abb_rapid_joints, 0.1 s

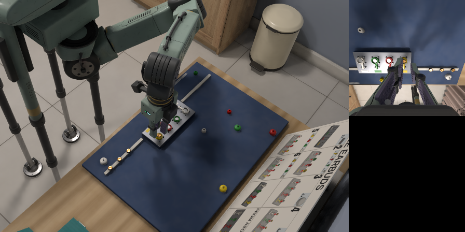R joints -57 112 61 116 -124 -104 -68, 581 -55 79, -1 0 -100, -2 -100 0, 17. Torso joints 606. Base. Camera 932 -541 1006, -30 49 -82, 78 62 8
MoveAbsJ [-56.8,112.0,61.1,115.8,-123.7,-103.8,-68.0], vmax, fine, tool0;
g_MoveTo 17.0;
Set_torso [605.8];
Set_base [0.0,0.0,0.0];

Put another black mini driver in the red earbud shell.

MoveAbsJ [-54.7,113.6,60.7,116.4,-125.1,-103.1,-71.1], vmax, fine, tool0;
